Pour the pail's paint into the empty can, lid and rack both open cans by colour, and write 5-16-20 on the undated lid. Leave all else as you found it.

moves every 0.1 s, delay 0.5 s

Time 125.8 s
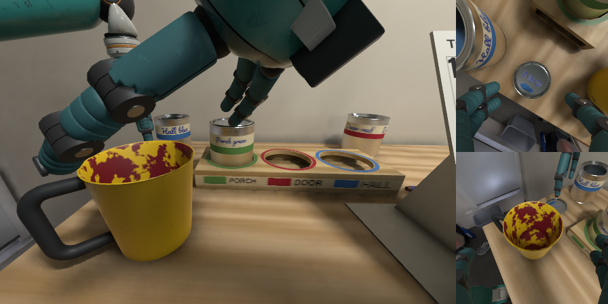C522 R490504291439567542557500582126t500416640i512586639m488584641e596471245 L453526347504600502545500411085t500552646i512450647m488450647e389483304 E528522

R543470484502515498500t500503500i500494500m500495500 L500500500
R549475487502515499500t500504500i500496500
R550480489503514499500t500504500m500498500e525498452
R539487493502510499500t500504500e518529483
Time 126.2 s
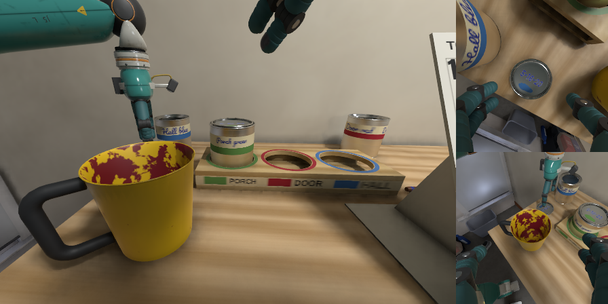C522 R499484281449569552569497572125t500429645i512573646m488569647e601454239 L453530347500600500544500410092t500555646i512446647m488446647e392484306 E528522

R525493498502506500500t500504502i500496501m500496501e506560519
R519496501501505500500t500502500i500499500m500501500e493573539 L500502501499500501500
R519494500502506500500t500503501i500497501m500497501e478571545
R519494499502506500500t500500499i500502499m500502499e465568548
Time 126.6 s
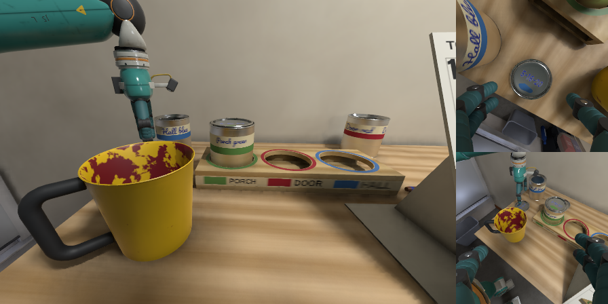C522 R521471274466567566585493552115t500432645i512564647m488564647e612443216 L453530347501600500544500410092t500555646i512446647m488446647e392484306 E528522

R526494499502507500500e468553535
R542492500503511501500e494530500
R552494500504513501500i500501500m500501500e525511464
R551496498506512501500e541497438
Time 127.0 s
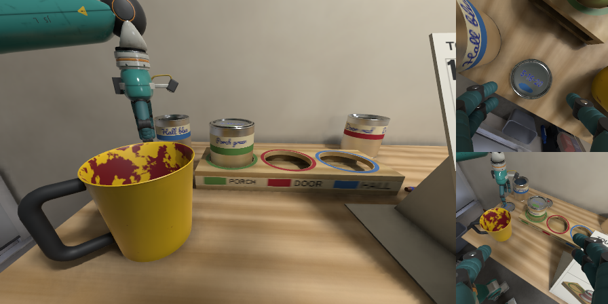C522 R532468272471565570589492544110t500436646i512562647m488563647e610471228 L453530347500600500544500410092t500555646i512446647m488446647e392484306 E528522

R545498498506511501500e538493431
R547497501506511502500e529495428
R553495504507512502500e516507437
R557497506508512503500
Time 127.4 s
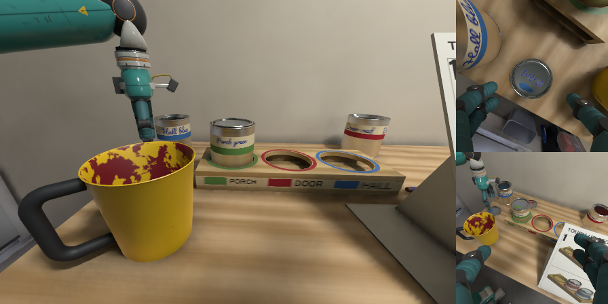C522 R549465271481562576595491531112t500435646i512564646m488564646e608486229 L453530347500600500544500410092t500555646i512446647m488446647e392484306 E528522

R558497509509512503500
R556500513509512503500
R553499516510511503500
R546499518509510503500
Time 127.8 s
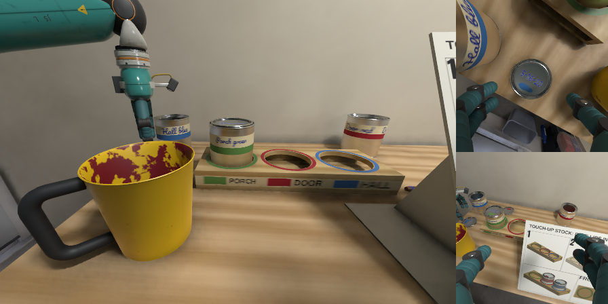C522 R568463272492555583599491515112t500435645i512564646m488564647e620484205 L453529347500600500544500410092t500555646i512446647m488446647e392484306 E528522

R537500518508509503500
R523500513506506502500
hold
hold
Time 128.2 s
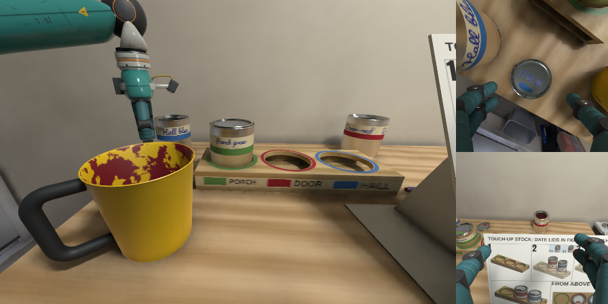C522 R594462276505543590600496497112t500435645i512564646m488564647e620495190 L453530347500600500544500410092t500555646i512446647m488446647e392484306 E528522

R499500500
hold
L500507500
L499517500
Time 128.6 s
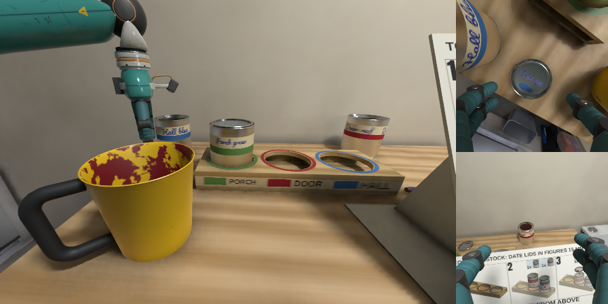C522 R608462282513534593599500486112t500435645i512564646m488564647e618503188 L453530347500600500544500410092t500555646i512446647m488446647e392484306 E528522

L499526500
L499531500
R500500500 L499531499
L499526500
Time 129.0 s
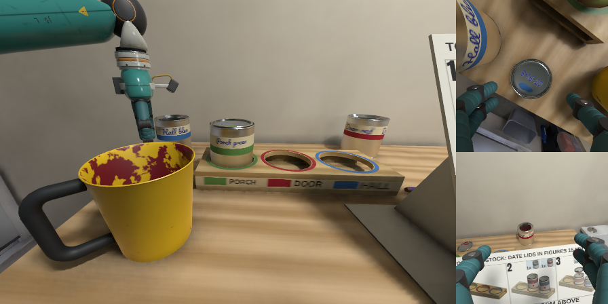C522 R608462282513534593599500486112t500435645i512564646m488564647e617503188 L453530347500600500544500410092t500555646i512446647m488446647e392484306 E528522

L500520500
L500514500
L500508500
hold
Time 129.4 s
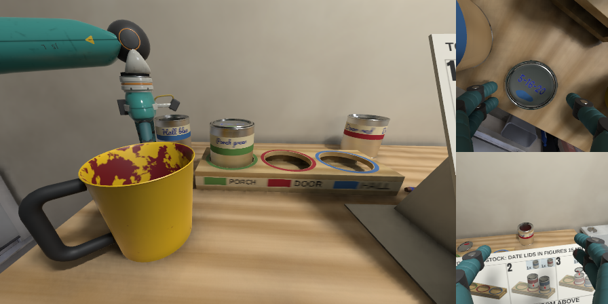C522 R608462282513534593599500486112t500435645i512564646m488564647e617503188 L452544347500600500544500410092t500555646i512446647m488446647e392490304 E528522

hold
hold
Lt500498500
L500500500499500499500t500493500i500504500m500504500
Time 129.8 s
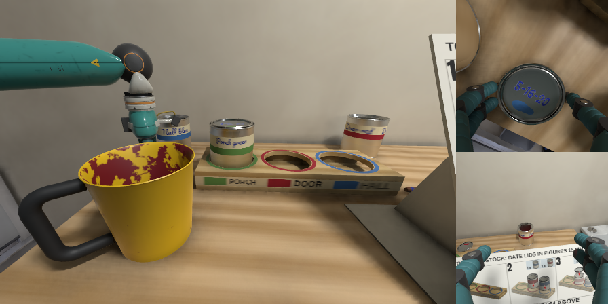C522 R608462282513534593599500486112t500435645i512564646m488564647e617503188 L452549347500600500544500410092t500555646i512446647m488446647e392492304 E528522

L500498500t500490500i500508500m500509500
Lt500494500i500511500m500511500
L500498500t500492500i500506500m500507500
Lt500480499i500512500m500513500
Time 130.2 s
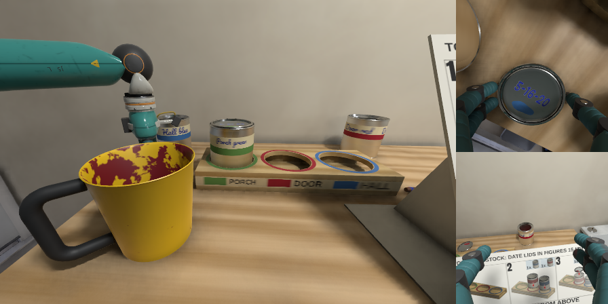C522 R608462282513534593599500486112t500435645i512564646m488564647e617503188 L452550347499600501544501410092t500555646i512446647m488446647e392492304 E528522

Lt500470497i500518500m500519500
Lt500478498i500516500m500516500
Lt500482497i500516499m500516499
L499503500t500481496m500516498
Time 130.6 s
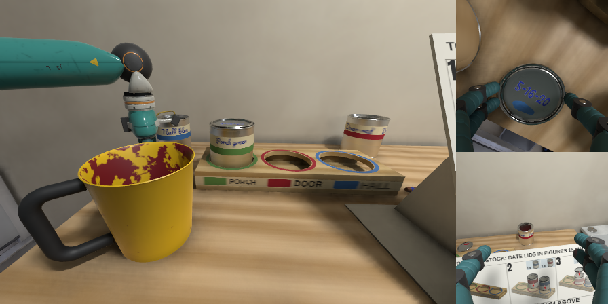C522 R608462282513534593599500486112t500435645i512564646m488564647e618503188 L452549347500600500544500410085t500552646i512451647m488449647e391492304 E528522

Lt500480496i500516498
Lt500479496i500517498m500517498
L499502499
Lt500477495i500518498m500518498
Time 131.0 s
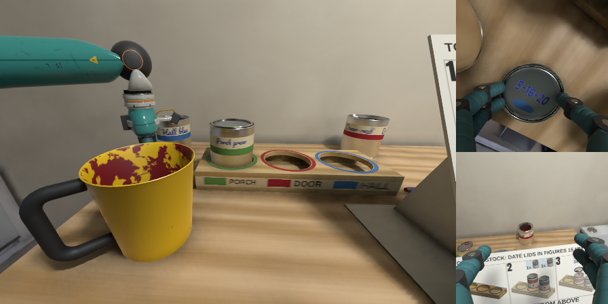C522 R608462282513534593599500486112t500435645i512564646m488564647e617503188 L452548347500600500544500410068t500541646i512456647m488456647e391492304 E528522

hold
L500501500
hold
hold
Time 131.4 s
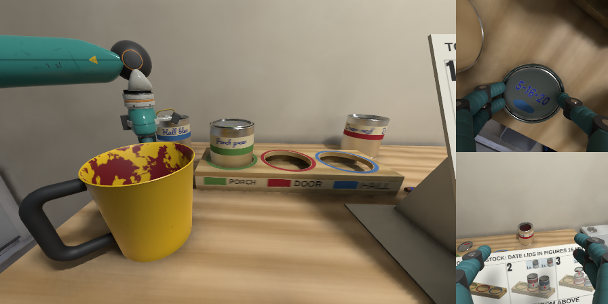C522 R608462282513534593599500486112t500435645i512564646m488564647e617503188 L452548347500600501544501410068t500541646i512457647m488456647e391492304 E528522

L499498499
L499493499
L500482500500498500500
L501473501500496500500
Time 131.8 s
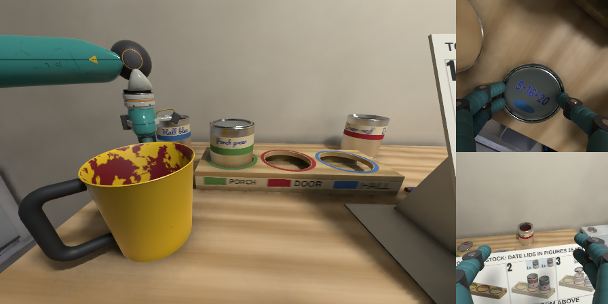C522 R608462282513534593599500486112t500435645i512564646m488564647e617503188 L452548347500600500544500410068t500541645i512457647m488456647e391492304 E528522

L501463503500494500500
L500455504499491500500
L500449507499489500500e505471508
L501448511500489500500e506461509
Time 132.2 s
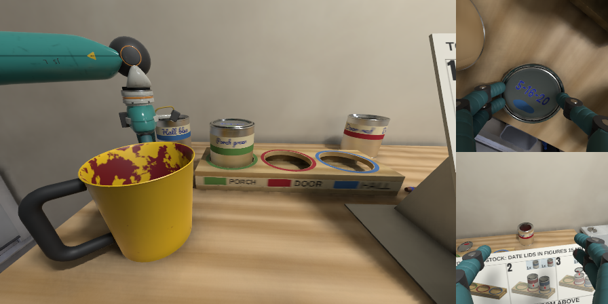C522 R608462282513534593599500486112t500435645i512564646m488564647e618503188 L452546347500600500544500410067t500541645i512458647m488456647e391491304 E528522

L502449517500489500500e511461510
L502454523499488500500e517469511
L502462531500488500500e521472511
L503476536500488500500e526480513
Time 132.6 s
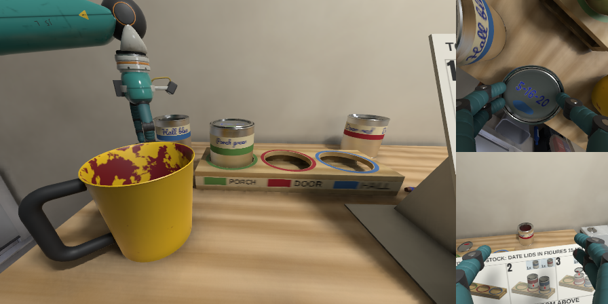C522 R608462282513534593599500486112t500435645i512564646m488564647e618503188 L452528348500600500554500416067t500541645i512457647m488456647e392484306 E528522

L503494537500488500500e527493513
L504510535500489500500
L503521527501491501500
L502525517501493501500
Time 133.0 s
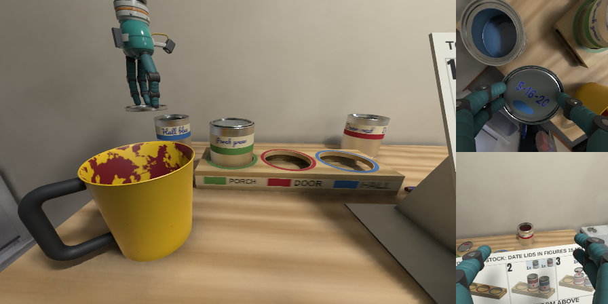C522 R608461282513534593599500486112t500435645i512564646m488564647e618503188 L453505359500600500570499429067t500541645i512457647m488456647e399465311 E528522

L500517508501496500500
hold
hold
L500501500
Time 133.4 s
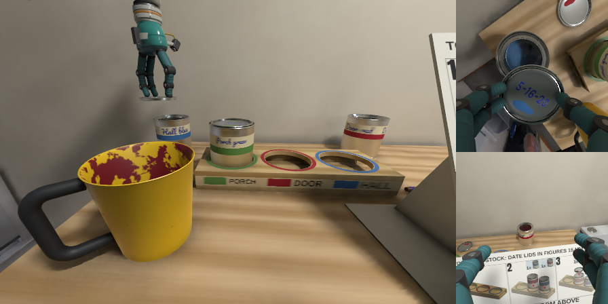C522 R608462282513534593599500486112t500435645i512564646m488564647e618503188 L455507374500600499581499442067t500541645i512457647m488456647e410465316 E528522

L501502501t500480496i500515498m500516498
L502504505t500487498i500510499m500511499
L504507510t500491499i500507499m500508500
L505510513t500494500i500505500m500506500
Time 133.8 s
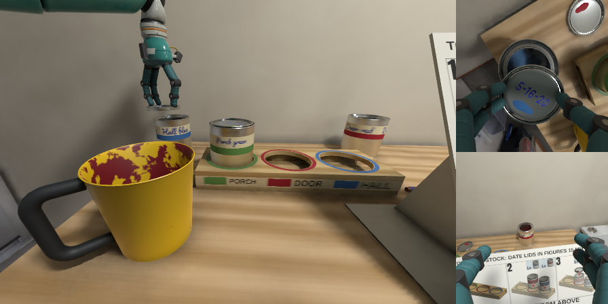C522 R608462282513534593599500486112t500435645i512564646m488564647e618503188 L455511376500600500583500445067t500541645i512457647m488456647e411467317 E528522

L506512513t500496500i500503500m500504500
L504512511t500498500i500502500m500503500
L503511508t500499500i500501500m500502500
L501508504i500500499m500501500
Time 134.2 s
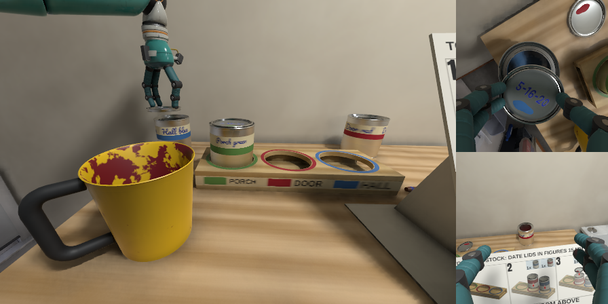C522 R608462282513534593599500486112t500435645i512564646m488564647e618503188 L455513378500600500583500444067t500541645i512457647m488456647e414468318 E528522

L500506501t500500499
Li500499500
hold
Lt500500501
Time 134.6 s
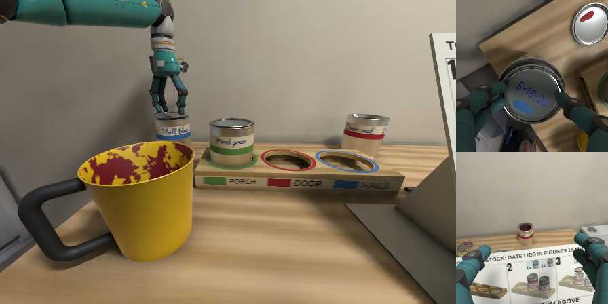C522 R608462282513534593599500486112t500435645i512564646m488564647e618503188 L457517382500600500583500444068t500541646i512457647m488456647e418469319 E528522

Lm500500501
hold
L500501500t500502500i500498500m500499500
L500500500t500505500i500497500m500498500
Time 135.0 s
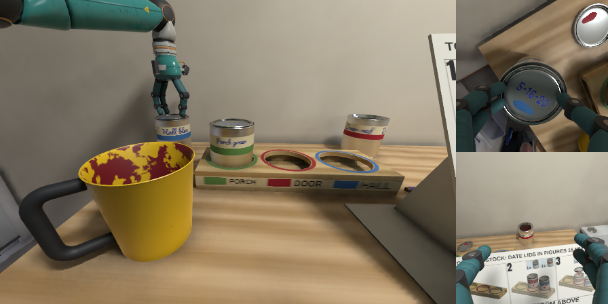C522 R608462282513534593599500486112t500435645i512564646m488564647e618503188 L457519383500600500583500444069t500542645i512457646m488456646e420470319 E528522

L500499500t500506500i500496500m500497500
L500497500t500506500m500497500
L500494500t500503500m500497500
L500491499t500500499i500500499m500499500
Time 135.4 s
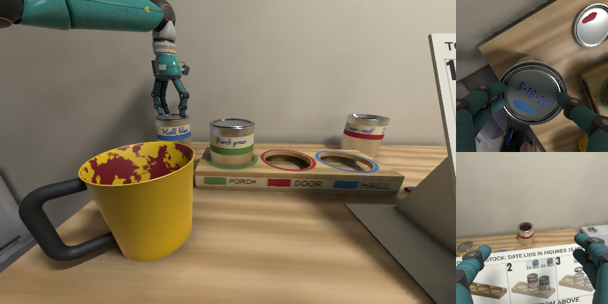C522 R608462282513534593599500486112t500435645i512564646m488564647e618503188 L457518383500600500583501444069t500542646i512457647m488456647e420470320 E528522

L500493499t500494500i500504500m500504500
L500496500t500497500i500503500m500503500
L500498501t500494500i500505500m500504500
Lt500501500i500501500m500501500
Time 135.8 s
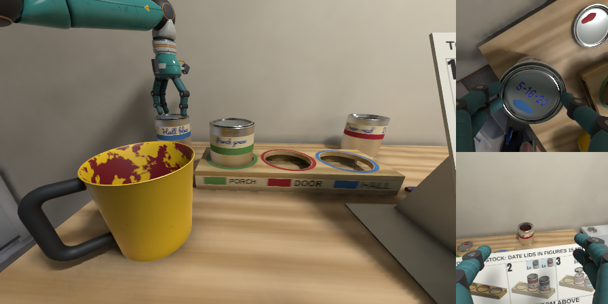C522 R608462282513534593599500486112t500435645i512564646m488564647e618503188 L457518383500600500583500444078t500548646i512453647m488453647e420470319 E528522

L500500500i500499500
Lt500496500i500504500m500504500
Lt500495500i500505500m500505500
Li500505500m500505500
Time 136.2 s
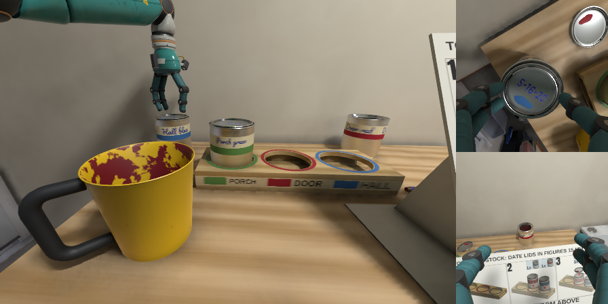C522 R608462282513534593599500486112t500435645i512564646m488564647e618503188 L457515383500600500583500444071t500544646i512456646m488456647e420468319 E528522

Lt500495500i500505500m500505500
Lt500495500i500505500m500505500
Lt500495500i500505500m500505500
Lt500495500i500505500m500505500
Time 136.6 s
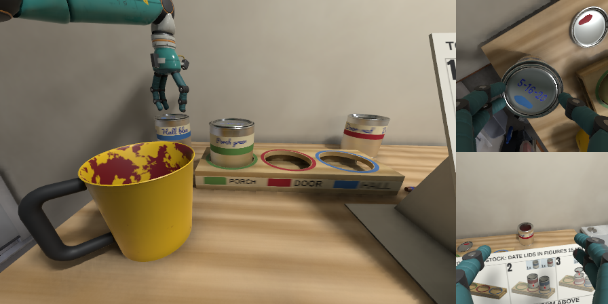C522 R608462282513534593599500486112t500435645i512564646m488564647e618503188 L457515383500600500583500444065t500541646i512459646m488459647e420468319 E528522

Lt500495500i500505500m500505500
Lt500495500i500505500m500505500
Lt500495500i500505500m500505500
Lt500495500i500505500m500505500
